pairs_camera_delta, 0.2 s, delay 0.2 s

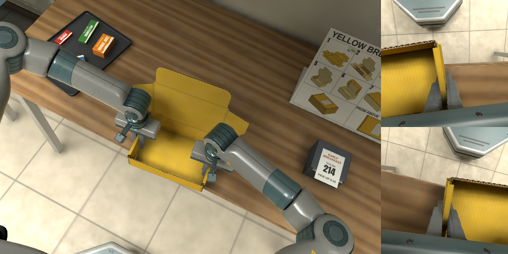R 55 148 1121, -9 45 89, -94 -35 8, 9. L -170 54 1150, -9 45 89, -93 -35 8, 9. Base. Camera 1861, 9 -44 -89

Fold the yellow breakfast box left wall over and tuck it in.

R: position x=+27 y=-46 z=+24 rotation rx=-0.1 ry=+1.5 rz=+2.2 grip=-9 | L: position x=+31 y=-57 z=+25 rotation rx=-0.2 ry=+1.7 rz=+2.8 grip=-9 | base forward=+0 left=+0 turn_left=+0.0
